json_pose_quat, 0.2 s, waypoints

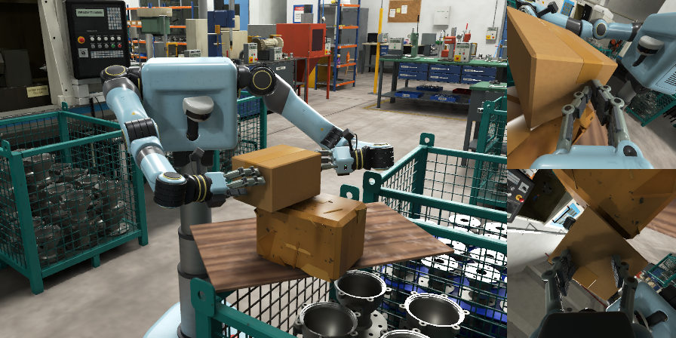R 533 149 1089, -47 87 -15, -57 -43 -70, 66. L 387 312 1092, -15 -98 -10, -93 10 36, 0. Camera 1625 11 1489, -94 12 -31, 13 99 0
{"right": {"position": [0.533, 0.149, 1.089], "rotation": [0.521, -0.751, 0.110, 0.390], "gripper": 0.066}, "left": {"position": [0.387, 0.312, 1.092], "rotation": [0.580, 0.578, -0.463, 0.339], "gripper": 0.000}}

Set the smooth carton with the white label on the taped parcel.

{"right": {"position": [0.527, 0.162, 1.079], "rotation": [0.526, -0.750, 0.114, 0.384], "gripper": 0.062}, "left": {"position": [0.390, 0.303, 1.083], "rotation": [0.580, 0.577, -0.459, 0.347]}}
